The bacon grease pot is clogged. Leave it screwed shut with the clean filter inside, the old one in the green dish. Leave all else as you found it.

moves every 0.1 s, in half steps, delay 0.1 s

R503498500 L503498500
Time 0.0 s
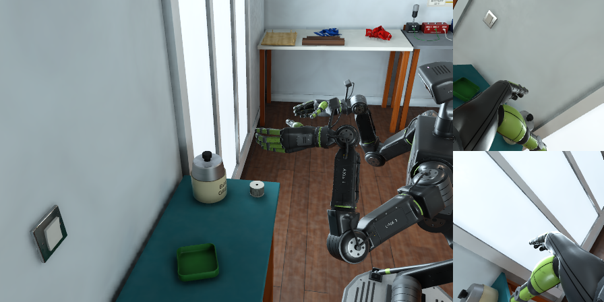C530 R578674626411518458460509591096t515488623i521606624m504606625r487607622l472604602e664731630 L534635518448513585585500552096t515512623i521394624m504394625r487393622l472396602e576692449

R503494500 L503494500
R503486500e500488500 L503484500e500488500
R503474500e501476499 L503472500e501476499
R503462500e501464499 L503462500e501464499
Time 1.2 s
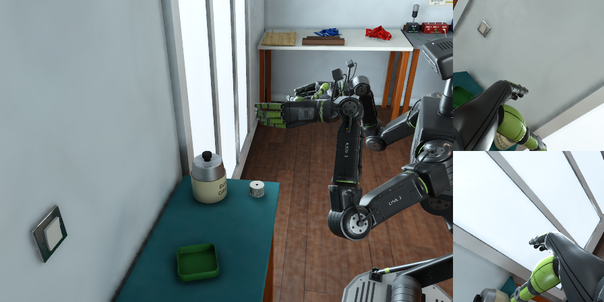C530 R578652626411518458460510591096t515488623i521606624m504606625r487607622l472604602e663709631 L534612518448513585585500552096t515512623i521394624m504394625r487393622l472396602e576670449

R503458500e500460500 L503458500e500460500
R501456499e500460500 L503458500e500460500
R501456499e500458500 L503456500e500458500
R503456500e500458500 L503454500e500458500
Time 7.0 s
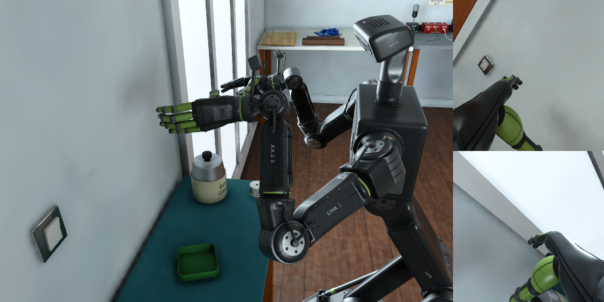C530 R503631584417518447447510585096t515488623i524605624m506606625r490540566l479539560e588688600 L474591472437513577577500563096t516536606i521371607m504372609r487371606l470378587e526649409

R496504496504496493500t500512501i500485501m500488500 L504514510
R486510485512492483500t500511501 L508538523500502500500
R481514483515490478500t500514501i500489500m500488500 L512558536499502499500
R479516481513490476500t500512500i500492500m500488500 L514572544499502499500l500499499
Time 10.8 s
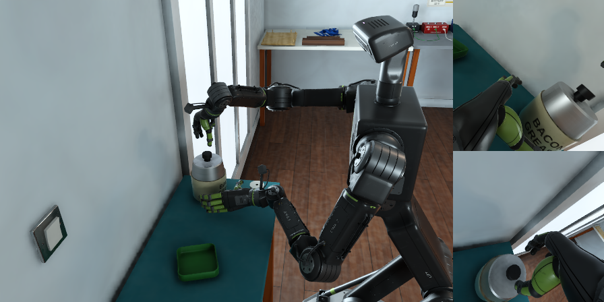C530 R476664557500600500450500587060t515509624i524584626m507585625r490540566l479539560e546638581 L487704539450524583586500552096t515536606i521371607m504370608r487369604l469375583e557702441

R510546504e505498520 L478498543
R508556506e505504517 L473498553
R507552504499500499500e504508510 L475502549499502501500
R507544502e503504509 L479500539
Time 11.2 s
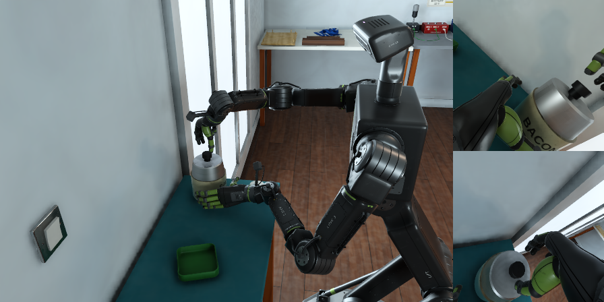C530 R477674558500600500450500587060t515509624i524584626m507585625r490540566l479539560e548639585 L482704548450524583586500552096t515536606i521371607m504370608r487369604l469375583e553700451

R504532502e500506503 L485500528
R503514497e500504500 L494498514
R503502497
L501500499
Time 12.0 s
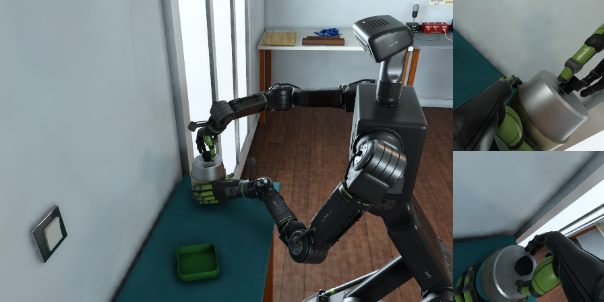C530 R478680558500600500450500587050t515514625i524579626m507579625r490540566l479539560e548640586 L479705553450524583586500552096t515533610i521376611m504375613r487375609l471379589e552700456

R503498497t500511500i500488500m500488500 Lt501494506i500511508m500512509r500511509l501511510
Rt500510500i500487500m500488500 Lt501505496i500511508m500512508r500511508l500511509
Rt500499500i500491500 L499500499t501507493i500505504m500512507r500512507l500510507
Rt501502499i499500499m499501499l500500499 Lt500500499i500500499m500498498r500503501l500501500
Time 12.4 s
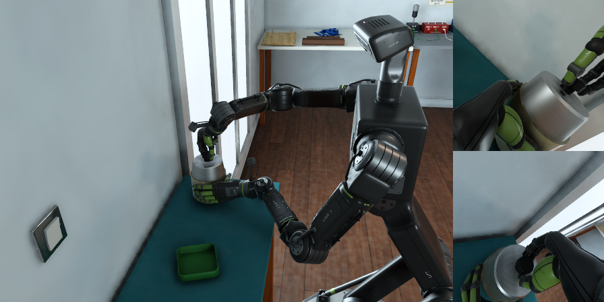C530 R478680558500600500450500587030t514521625i524567626m507566626r490540566l479539560e548640586 L479705552449524583585500553096t515533610i521384620m504387623r487389620l472394601e552700456

Rt501508497i499499498m499502498r500500497l500500497 Lt500494503i500501498m500497496
Rt502514497i499498498m500500498l501500497 Lt500493505r500497498
R503498500t502510498i500498499r500500497 Lt500493505i500505502m500503502r500503501l500501502
Rt501510498i500497499r500500497l501501497 Lt500496503r500503501
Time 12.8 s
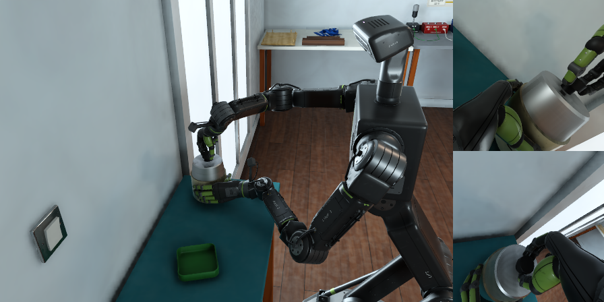C530 R478680557500600500450500587030t515523624i524568625m506567624r490540563l479539557e548640586 L479705552450524583585500552096t515526615i521385618m504385620r488387618l471391599e552700456

Rt502513498i499494499m500496499 Lt500495502m500504502r500501500
R501498501t503525493i498488497m499491497r500500497 Lt500494503i500506503m500505502l500502502
R501498499t504532489i498484496m499487495r500501497l500500498 Lt500493503i500507503m500505501l500502502
Rt504532488i498484495l500500498 Lt500493503i500509504m500506502
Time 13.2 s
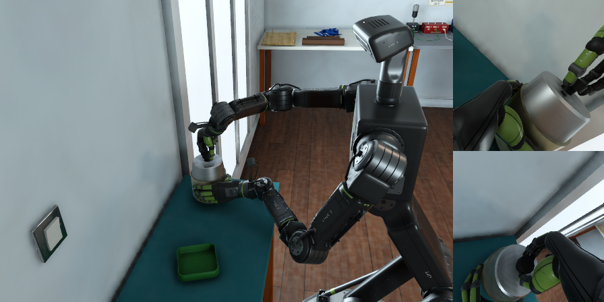C530 R478680557500600500450500587028t514524624i523568625m506566624r490540560l479540554e548640586 L479705552449524583585500552096t515522617i521386620m504386622r488388618l471394601e552700456

Rt505534487i498480494m500484494r500501497l500500498 Lt500492503i500510504m500507502
R500498500500498500500l500501498 Lm500508502
R500498500500494500500r500501498
R501498499500490500500t504534487 Lt499494502i499511504
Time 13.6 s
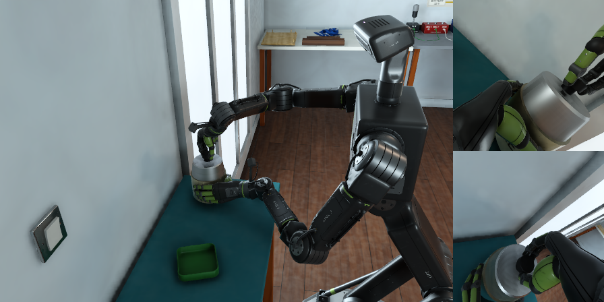C530 R478680557500600501449500586027t515524624i524567625m506565624r490541557l479541552e548640586 L479705552449524583585500552096t515521618i521386620m504386622r488387618l472396602e552700456

R501498499500484500500
R501498499500476500500r499501499l500501499
R501498499500472500500
R500498497500470500500
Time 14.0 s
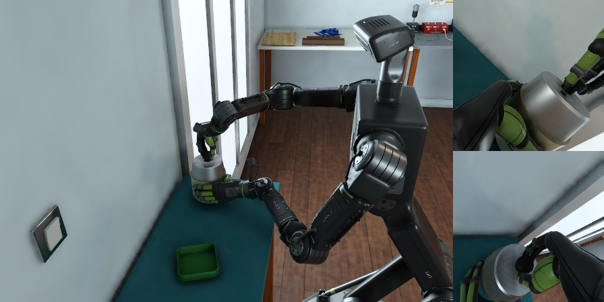C530 R478680558500600501439499579027t518524624i524568625m506564624r490542556l478542551e549640589 L479705552450524583585500552096t515521618i521386620m504386622r488387618l471396602e552700455

R499498496499466501500
R499498496497462500500t497535486m499487494r500501500
R500498494499460499500
R502498493500456500500e516498529
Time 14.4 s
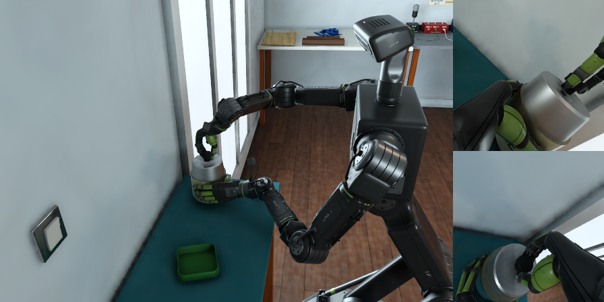C530 R478680558500600500419500559026t521524624i523568626m505563624r490543556l478542551e553641596 L479705552449524583585500553096t515521618i521386620m504386622r487387618l471396602e552700456

R502498493499454501500t495534487m500488494 Lt499495501i500511504r500501501
R502500493499454501500
R503500494500456500500
R504500496500474500500
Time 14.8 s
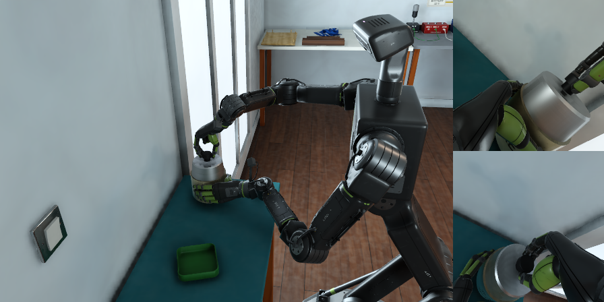C530 R477680558499600500406499534026t514525624i524568626m505565624r490543556l478542551e556641601 L479705552449524582585500553096t516522618i521386620m504387622r488388618l471396602e552700456

R506500497499490499500m500484493
hold
hold
R506498497500506500500t503525492i498485495m500487495
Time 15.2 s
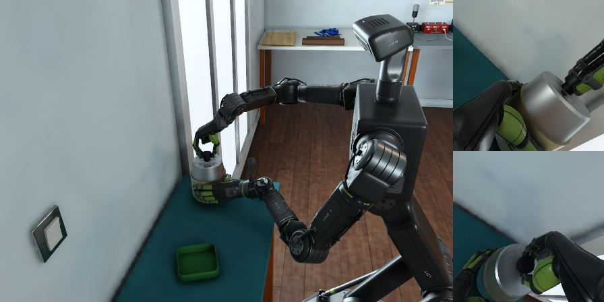C530 R477680557499600500403499526026t512525624i524568626m505566624r490543556l478542551e558641603 L479705552449524582585500553096t516522618i521386620m504387622r488388619l471396602e552700456

R504496499500516500500t501509498i499495499m500496499 Lt498496501m500508502r500502501
R504496499500542497500t500499500i500501500m500501500e479488473
R504496499500568497500t501497500i500504500m500503500
R504496499500582500500t501495500i500505500m500504500
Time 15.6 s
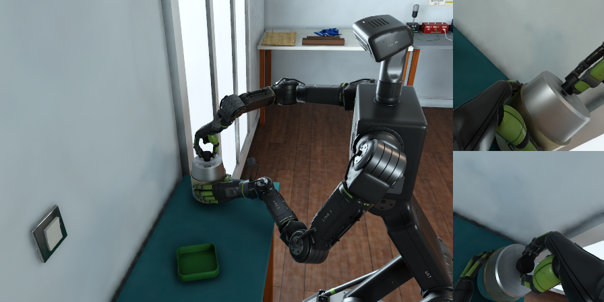C530 R478680557500600500415500553031t512524624i525570626m506568625r490543556l478542551e554640597 L479705552449524582585500553096t515522618i521386620m504387622r488388619l471396602e552700456

R503496500500580500500t502484500i500516499m500517500r500498504l500498504
R503502506500562500500t502475500i499526499m500528499r500499503l500499503
R504510513503540500500t502472500i499526500m500530500r500498507l501498506
R505516520503532500500t502483500i499516500r500500504
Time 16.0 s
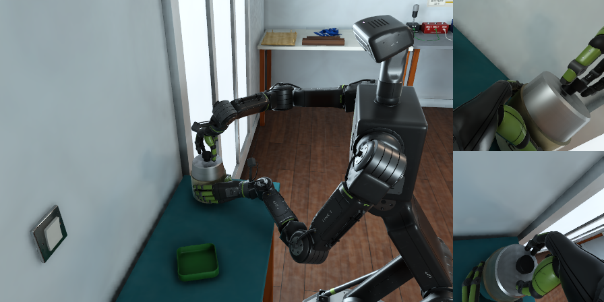C530 R478681558500600500448500586080t514500624i524595626m506594625r490541560l478540554e549641587 L479705552449524582585500553096t515522618i521386620m504387622r488388619l471396602e552700456

R504518521500528500500t501490499m501509500r500500504l500500503
R502516517500516500500i500503500r500500502l500500502
R503512511r500500502l500500502
R503512506l501499502
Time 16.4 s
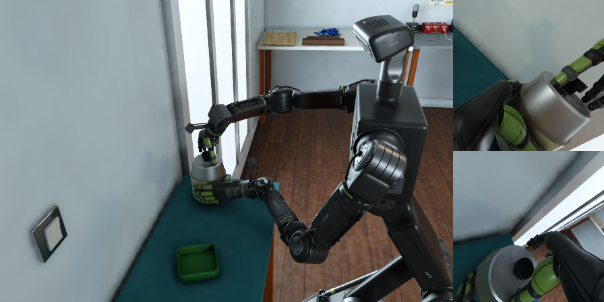C530 R478684562500600500460500592096t515488623i524603625m506603625r490541564l478540558e548642586 L479705552449524582585500553096t515522618i521386620m504387622r488388619l471396602e552700456

Rt500503501r500500502
Rt500505501r500499501
Rt500506502r500499501
R507508502
R518508513t500507502
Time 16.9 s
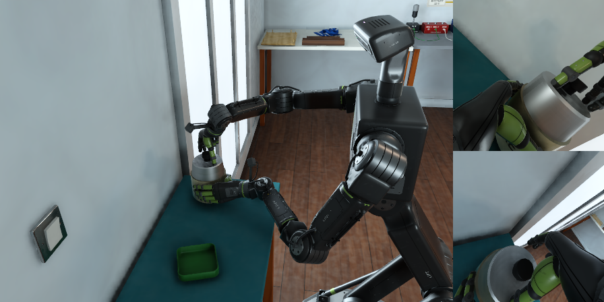C530 R478684562500600499460501592096t515487623i524603625m507603625r490540566l479539559e549642586 L479705552449524582585500553096t515522618i521386620m504387622r488388619l471396602e552700456

R530510529503500500500
R528510559t498508501
R515508580
R481506584
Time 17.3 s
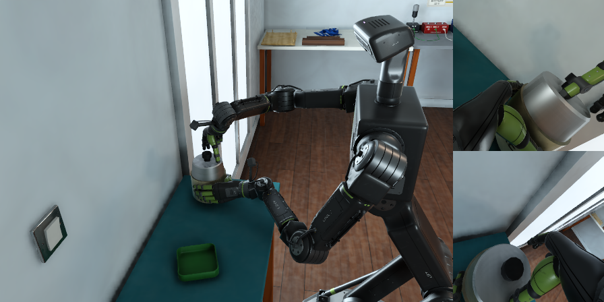C530 R482684570500600499460501592096t515487622i524603625m507603625r490540566l479539559e554644596 L479705552449524582585500553096t515522618i521386620m504387622r488388619l471396602e552700456

R447508569t500506501 Li500512504m501509502r500502501
R423508535
R412506498t502503501
R425506458t504503501
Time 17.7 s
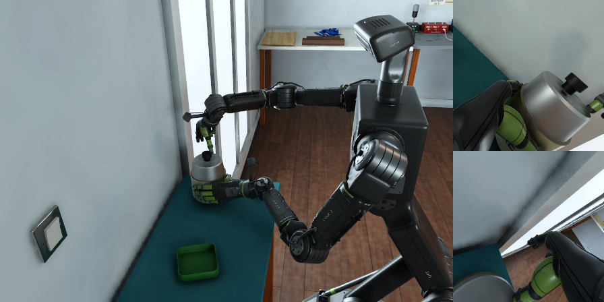C530 R470684582501600498460502592096t511492623i524603625m507603625r490540566l479539559e548640587 L479705552449524582585500553096t515522617i521387620m504387622r487388619l471396602e552700456

R447506429t505502501
R485506412t506502500
R521506411t506503501
R554508432t506503501
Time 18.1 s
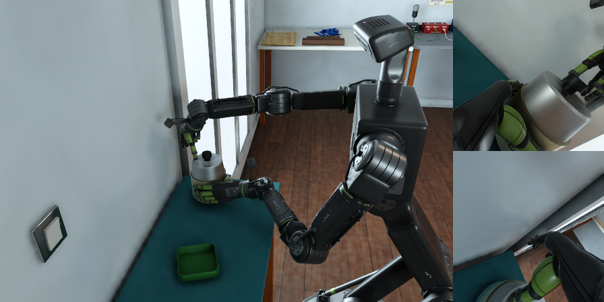C530 R462684567501600499460501592096t512492623i524603625m507603625r490540566l479539559e544639571 L479705552449524582585500553096t515522617i521387620m504387622r488388619l471396602e552700456

R579510458t507502501
R589510498
R587512533t505500500
R563510564t502501500
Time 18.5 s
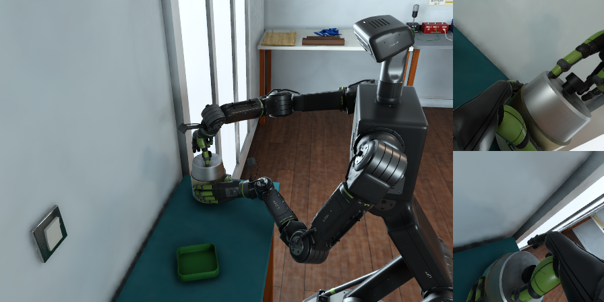C530 R475683560499600499460501592094t518494624i524603625m507603625r490540566l479539559e547644582 L479705552449524582585500553096t515522617i521387620m504387622r488388619l471396602e552700456

R532510583t498501500
R494508586
R457508577t495503500
R428508546t495503500
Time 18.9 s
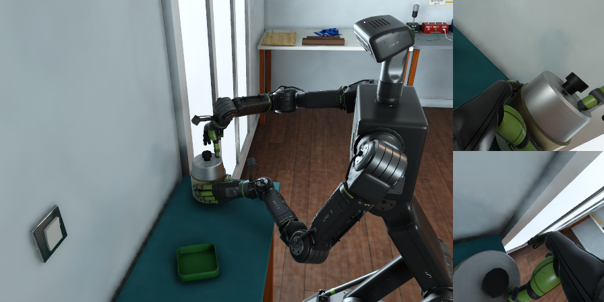C530 R480683578500600498460501592096t520492623i524603625m507603625r490540566l479539559e554645596 L479705552449524582585500553096t515522617i521387620m504387622r488388619l471396602e552700456

R415506512
R421506473t498504501
R436504442
R471506420t502505502
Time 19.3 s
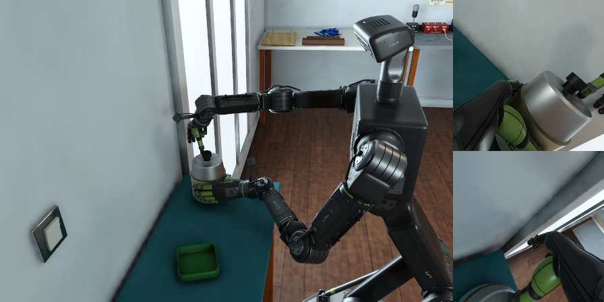C530 R463684577502600498460502592096t512491623i524603625m507603625r490540566l479539559e545639576 L479705552449524582585500553096t515522617i521387620m504387622r488388619l471396602e552700456

R507506411
R546508426t505505501
R574508447t507503501
R587510487t508502500
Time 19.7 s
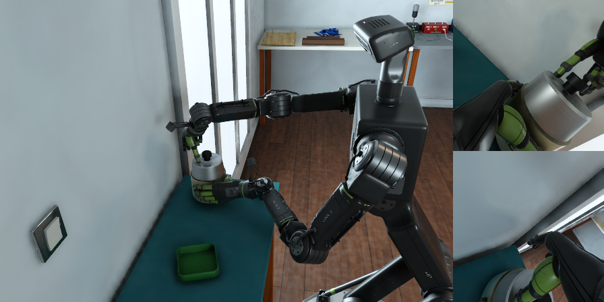C530 R467683561500600499460501592095t510494623i524603625m507603625r490540566l479539559e545643575 L479705552449524583585500553096t515522617i521387620m504387622r488388619l471396602e552700456

R589512521t508500500
R572512556t505500500
R545510579
R505508586t498501501
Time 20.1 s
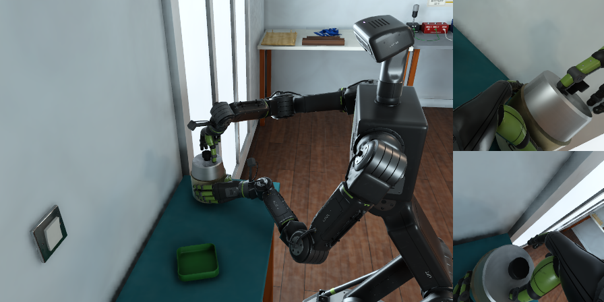C530 R481683565499600499460501592095t521493623i524603625m507603625r490540566l479539559e551649589 L479705552449524583585500553096t515522617i521387620m504387622r488388619l471396602e552700456

R468508580t496503501 Li500512504m499509502r501502501
R438506556t495504501
R417504526t496507501
R416504484t498506501
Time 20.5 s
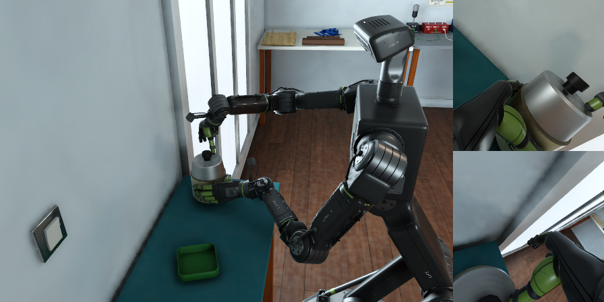C530 R475683581501600498460502592096t517489623i524603625m507603625r490540566l479539559e553647593 L479705552449524582585500553096t515522617i521387620m504387622r488388620l471396602e552700456

R429504451
R461506427
R494506415
R535508423t505504501
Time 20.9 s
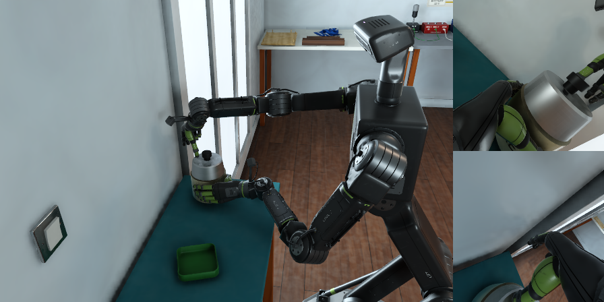C530 R461683572501600499460502592096t511492623i524603625m507603625r490540566l479539559e544640573 L479705552449524583585500553096t515522617i521387620m504387622r488388620l471396602e552700456

R562508444t507503501
R566510473t508503501
R551510496t508501501
R530512502
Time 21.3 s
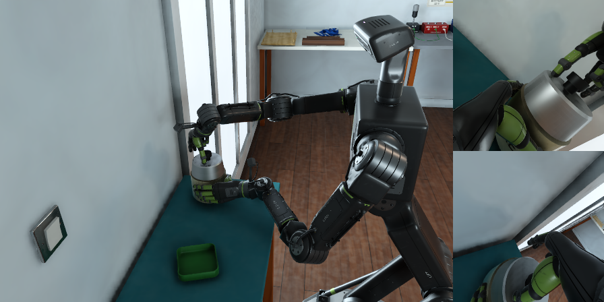C530 R472683560500600499460501592094t515495623i524603625m507603625r490540566l479539559e547647578 L479705552449524582585500553096t515522617i521387620m504387622r488388620l471396602e552700456

hold
R506512497
hold
Rt499500500
Lt499496501i500513504m500509502r499503501
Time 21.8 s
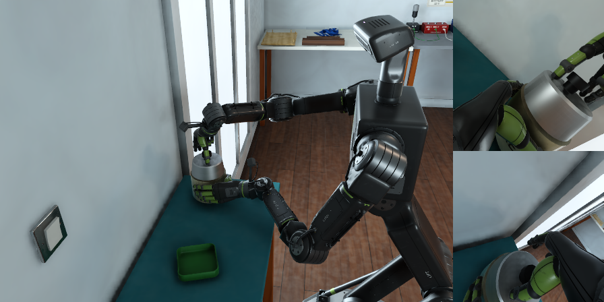C530 R474683561500600499461501592093t519495624i524603625m507603625r490540566l479539559e547647579 L479705552449524583585500553096t515522617i521387620m504387622r488388620l471396602e552700456

Rt498499500
Rt498499500
Rt498499500
hold
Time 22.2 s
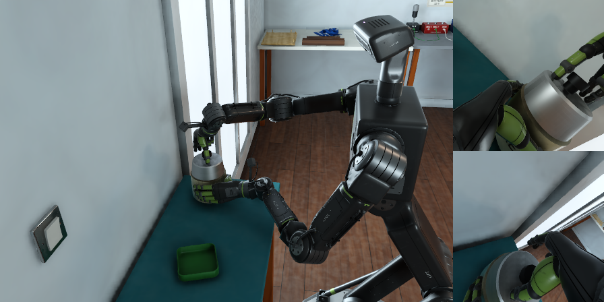C530 R474683561500600499461501592093t517495624i524603625m507603625r490540566l479539559e547647579 L479705552449524583585500553096t515522617i521387620m504387622r487389620l471396602e552700456

R503498500500500500500t498503502i500497500m500496500
R506494494503498500500t499515501i500487500m500487500
R509492486t499512500i500487500
R515488483t499507499i500488500m500487500e497488500
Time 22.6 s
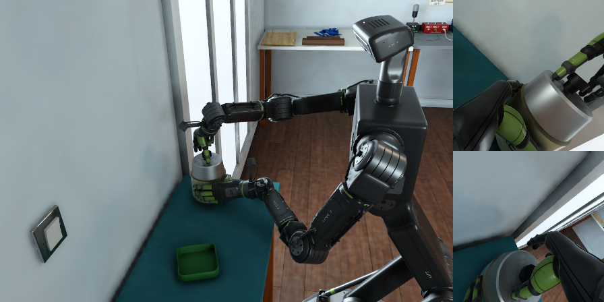C530 R474682560501600498460502592085t516498626i524598625m507599625r490540566l479539559e547647579 L479705552449524583585500553096t515522617i521387620m504387622r487389620l471396602e552700456

R517486486t499506499i500495500m500495500e498482507 Lr500502500
R519486493501500501500i500494500m500495500e498482510
R516492499t500502500i500499500m500499500
R510494502t501505500i500497500m500496500r500500499l500500499 Lr501500500
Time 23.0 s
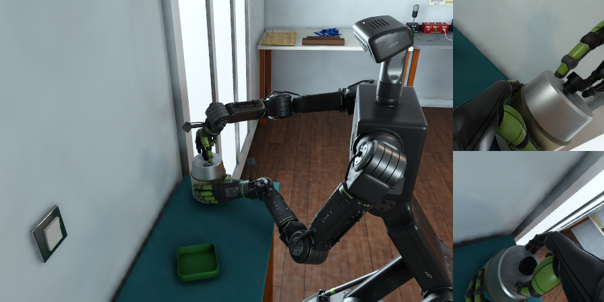C530 R477680557500600500460500592062t515509625i524585625m507587625r490540566l479539559e547644581 L479705552449524583585500553096t515522617i521387620m504387622r487389619l471396602e552700456

Rt501500500i500499500m500499500r501500500l501500500
Rt500505500i500496500m500497500r500500499l500500499
Rt500499500i500499500m500499500r500500501l500500501
Rt500502500i500497500m500497500
R503498506t500511500i500488500m500488500
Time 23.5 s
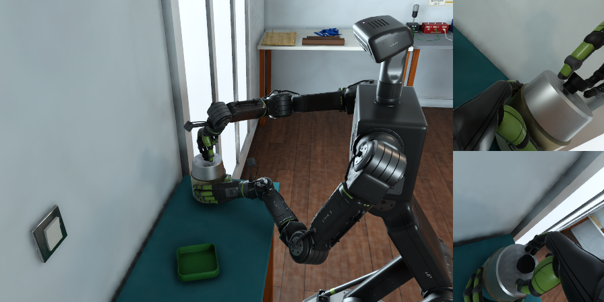C530 R478680557500600500460500592056t515512625i524583625m506584625r490540566l479539559e547645581 L479705552449524583585500553096t515522617i521387620m504387622r488388619l471396602e552700456

R503498509t500511500e498490504
Rt500511500i500488500m500488500e498486504
R503496503500500500500t500510500i500487500m500488500
R503498503t500498499i500489500m500488500e498484504
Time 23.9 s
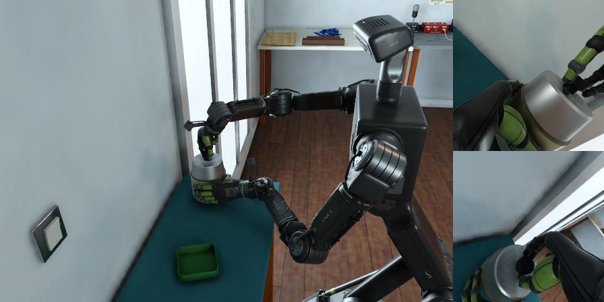C530 R478680558500600500460500592034t515521625i524570625m506570625r490540566l479539560e547643582 L479705552449524583585500553096t515522617i522387620m504387622r488388619l471396602e552700456

R503498503500498500500t500504498i499500499m500501499r500500499e498480507
R503498503500482500500t501513497i498498498m500501498r500500497l500501498e505486520
R503498500500458500500t501522495i498496498m499500498l501500497
R503498503500430500500t501521495i499492498m499495498r500500497l501500497
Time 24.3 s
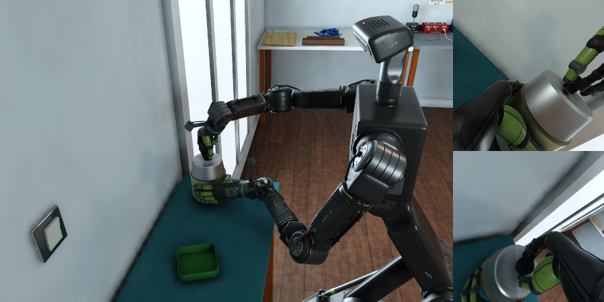C530 R478680558500600500451500587030t516522624i523568625m506567624r490540565l478539559e549640587 L479705552449524583585500553096t515522617i522387620m504387622r488388619l471396602e552700456

R503500506499406499500t500521495i499489498m500492498r500500497l501501497
R503498506499396499500t500519495i499488497r500500497l501500497
R504498504500390500500r500500497l500500498
R506500503500394500500r500500497l500500498 Lm501509502r499501500
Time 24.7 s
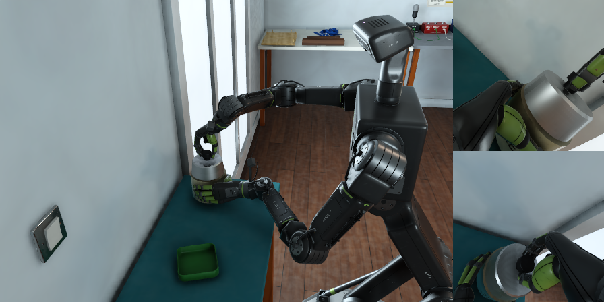C530 R478680558501600501406500535028t516524624i524569626m506567624r490540561l479540555e558642603 L479705552449524583585500553096t515522617i522387620m504387622r488388619l471396602e552700456

R504500502500398500500l500500498
R506498500497402500500r500501497l500501498
R506496500497408500500
R504496502500414500500
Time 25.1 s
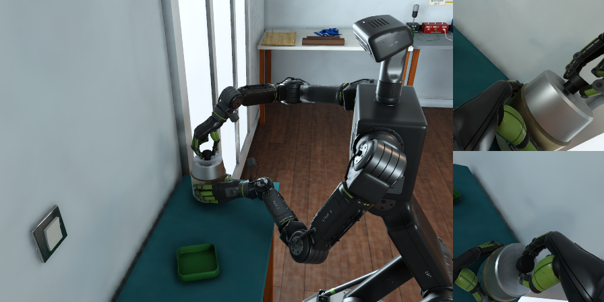C530 R478679558500600500408500461028t516525624i524569626m506567625r490541558l479540553e563643608 L479705552449524583585500552096t516522617i522387620m505388622r487389619l471396602e552700456

R503494500500422500500r499501499l500501499
R503492500497438500500
R503490500499464501500e485492484
R503490500500488500500m499491497r500501499l500501499
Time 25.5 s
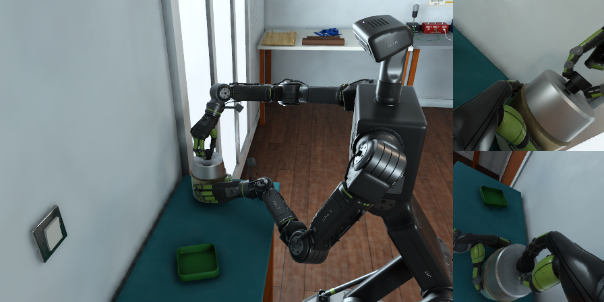C530 R478679558499600499439499421028t514525624i524569626m506567625r490542557l478541552e559643605 L479706553450524583585500552096t516522617i522388620m505388622r487389619l471396602e552700456

R504490502
hold
hold
R504492499 L503496500i499511504m499508502r501500500
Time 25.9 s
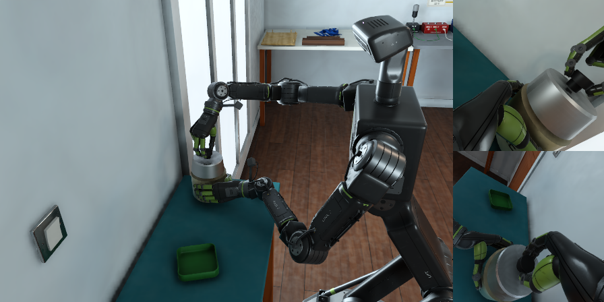C530 R478678558500600500441499420028t514525624i524569626m506567625r490542556l478542551e559642605 L479706553450524583585500552096t516522617i522388620m505388623r487389619l471396602e552700456

R504472499 L506494494t499498501i499505502m500504501
R503448500 L510492485t500501500i501500500m501500500r500499500
R504424499t504518496r500501500 L516490476t500502499i501498498m501498498r499498498l500498498
R507412502501502501500 L521486469t501505497i501495496m500495496r499495497l500495497
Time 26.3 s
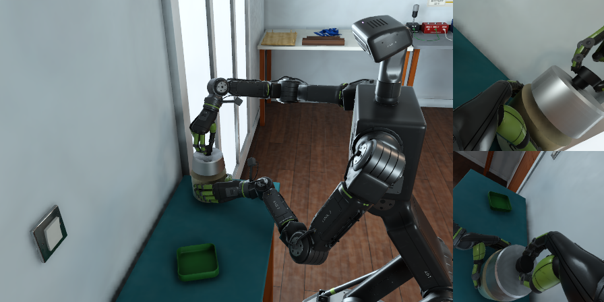C530 R478671559500600500440500420027t514525624i524568626m505565624r490542556l478542551e558638604 L480705551450524583586500552096t515522618i522388620m505388623r488388619l471396602e553701453

R508424514501508507500 L522478465t502509494i500487491m499490492r500491493l499487490
R512450527498516513500i498487496m501496498 L519470465499500499500t498511491i499485489m499487490r500487490l499485487
R513474537495522518500t502519495i498484496m501496499 L516466474493500496500t499508493m499489492l499488489e489492477
R514490541497528523500 L512462483487500493500m500492494r500491493e479486490
